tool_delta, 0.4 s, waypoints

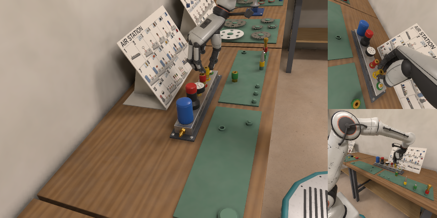R 99 509 956, 0 100 1, -93 0 -36, 17, tips 21 47 176, 34 86 178, 9 86 178, -14 57 92, -30 56 83. Base. Camera 598, -8 58 81, 99 13 0

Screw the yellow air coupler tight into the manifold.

R501500500500500550484t502522493i498490497m500489495r500501494l501501495 B500500500
